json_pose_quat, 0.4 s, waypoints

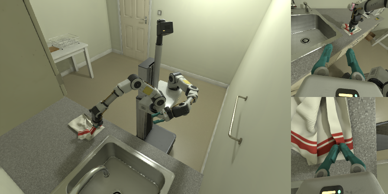R -241 -575 937, -28 1 -96, 0 100 1, 1. L 155 -417 1113, -72 -60 -35, -65 76 4, 36. Camera 415 -995 1837, -38 66 -65, 85 52 3
{"right": {"position": [-0.241, -0.575, 0.937], "rotation": [0.140, 0.001, -0.990, -0.005], "gripper": 0.001}, "left": {"position": [0.155, -0.417, 1.113], "rotation": [0.541, 0.295, -0.766, 0.185], "gripper": 0.036}}

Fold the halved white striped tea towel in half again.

{"right": {"position": [-0.230, -0.572, 0.953], "rotation": [0.187, -0.034, -0.982, 0.008], "gripper": 0.000}}
